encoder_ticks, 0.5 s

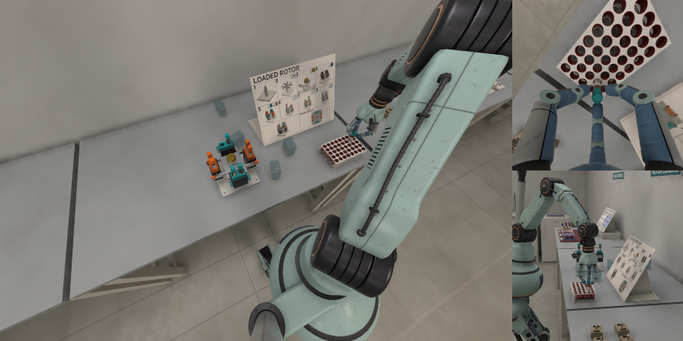R joints 53 33 93 7 49 -74, 315 -428 103, 0 0 -100, 96 28 0, 28, tips 0 -21 146, 19 11 146, -19 11 146. Torso joints 291. Base. Camera 32 182 665, 45 -21 -87, -42 -91 0
2650,2428,3111,2132,2610,1212,28,0,-21,146,19,11,146,-19,11,146,291,0,0,2048

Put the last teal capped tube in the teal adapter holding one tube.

2649,2429,3112,2132,2608,1211,22,0,-18,145,15,9,145,-15,8,145,291,0,0,2048
